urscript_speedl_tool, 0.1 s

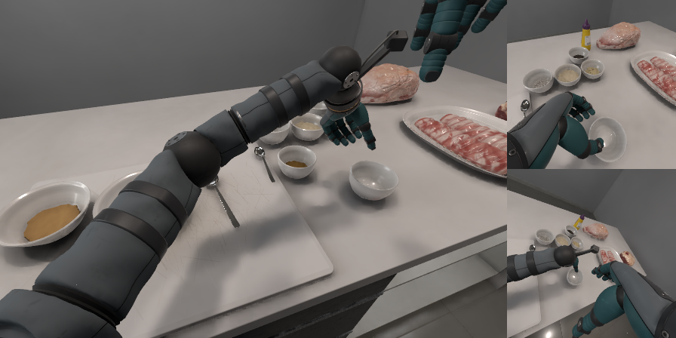R 175 60 258, 0 100 0, 45 0 90, 96, tips 15 -12 123, 21 106 124, 4 106 125, -13 107 122, -28 104 102. L 241 284 445, 59 80 -14, 13 -26 -96, 47, tips 15 -15 124, 21 -77 125, 4 -77 125, -13 -78 122, -28 -80 109. Camera 430, 0 64 77, 100 0 0

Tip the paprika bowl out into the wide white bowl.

speedl(in_tool([0.000, 0.000, 0.000, 0.00, 0.00, 0.00]), a=5) # right
rq_move(0) # right
set_thumb([0.000, 0.000, 0.000]) # right
set_index([0.000, 0.000, 0.000]) # right
set_middle([0.000, 0.000, 0.000]) # right
set_ring([0.000, 0.000, 0.000]) # right
set_little([0.000, 0.000, 0.000]) # right
speedl(in_tool([-0.029, 0.018, -0.033, 0.00, 0.00, 0.00]), a=5) # left
rq_move(131) # left
set_thumb([0.000, 0.000, 0.000]) # left
set_index([0.000, 0.000, 0.000]) # left
set_middle([0.000, 0.000, 0.000]) # left
set_ring([0.000, 0.000, 0.000]) # left
set_little([0.000, 0.000, 0.000]) # left
